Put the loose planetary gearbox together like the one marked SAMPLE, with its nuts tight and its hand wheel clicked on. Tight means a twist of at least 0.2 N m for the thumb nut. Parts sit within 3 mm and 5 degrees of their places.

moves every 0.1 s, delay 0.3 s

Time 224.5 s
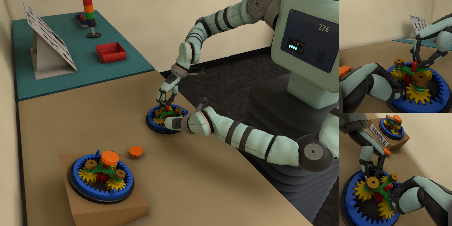C537 R499641457501600500411501455000t517542599i518548603m505558605e539601539 L503650437498572570600501501000t514470604i513452606m505463562e588614365

R500499502500498500500t496473506i500514502m500508501 Lt490502500i499499500
R500500502501481500500t494475504i500510501 L502508499t491503500
R501500500501463500500t497488501
R500499499500454499500t499497500 Lt490504500i499500500
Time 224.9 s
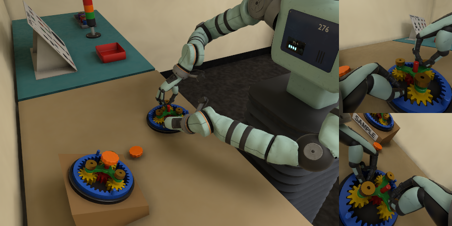C537 R499640458500600500407501464016t516530602i518556605m503560605e539601539 L503650437499572569600501501000t515468604i513451605m505463562e588613365

R499498500499454499500t500508500i500497500m500498500e492469511 Lt490505500
R499498500498470500500t501512500i500491500m500492500
Ri501499500m500491500
R500499499500498500500t500506498i500498499m500500499
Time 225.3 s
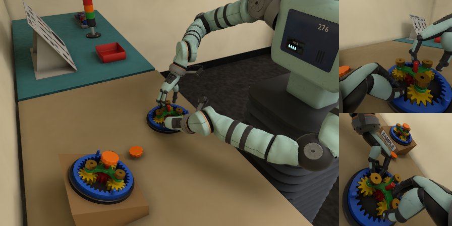C537 R499641458500600502439502421037t512514605i517563605m503563605e536588545 L503650437498572569600501501000t515468605i513451605m505463562e588613365

Rt500510497i500494498m500498499
Rt500510497i500492498m500498499 Lt489505499
R500499499500502500500t500511498i500493499 L502509499
R500499498500511500500t500511498m500498500
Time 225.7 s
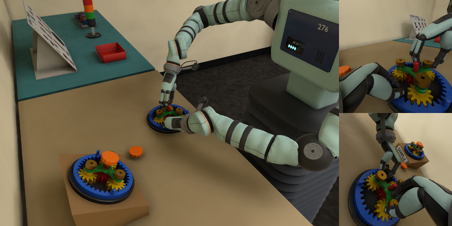C537 R499641458500600501455501411023t514523605i518559605m503556605e536587546 L503650437498572569600501501000t515468604i513452605m505463562e588613365

R500498498500523500500t500512497i500497500m500498500 Lt488505500i499499501
R499498498500533500500t500514496i500496499m500496499 Lt488506500
R499499497500539500500t502515496i500495499m500494499
R499499498500536501500t501515496m500493498 Lt487506500m501500501
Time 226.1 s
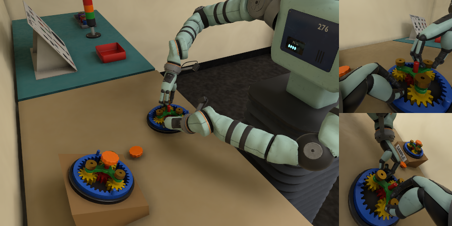C537 R499641458500600501445501417016t513524604i518551604m503555605e537589546 L503650437498572569600501501000t514468603i513452605m505463562e588613365

R499498500501528501500t501511496m500493498 Li499497500
R499498501501517501500t499501499i500501500m500497499
Rt498495501i500503501m500500499 Lt486506500
Rt498494501i500504500m500501499 Lt486507500i499497501
